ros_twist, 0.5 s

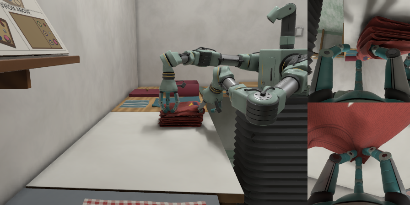R 588 61 84, 2 2 -100, -6 100 2, 14, tips 0 -13 147, 19 8 146, -10 6 147. L 403 48 91, 16 -69 -71, 77 53 -35, 50, tips 0 33 147, 28 -16 147, -28 -16 147. Base. Camera 591 1302 368, 5 -98 -20, -100 -5 -2

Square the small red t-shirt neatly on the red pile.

right_twist: {linear: {x: 0.011, y: 0.007, z: 0.001}, angular: {x: 0.00, y: 0.00, z: 0.00}}
right_gripper: {position: 0.001}
right_thumb: {thumb_x: 0.000, thumb_y: 0.002, thumb_z: -0.001}
right_index: {index_x: 0.002, index_y: 0.001, index_z: 0.000}
right_middle: {middle_x: 0.010, middle_y: -0.005, middle_z: 0.000}
left_twist: {linear: {x: 0.000, y: 0.000, z: 0.000}, angular: {x: 0.00, y: 0.00, z: 0.00}}
left_gripper: {position: 0.051}
left_thumb: {thumb_x: 0.000, thumb_y: -0.002, thumb_z: -0.001}
left_index: {index_x: 0.000, index_y: 0.000, index_z: 0.000}
left_middle: {middle_x: 0.000, middle_y: 0.000, middle_z: 0.000}
cmd_vel: {linear: {x: 0.000, y: 0.000}, angular: {z: 0.000}}
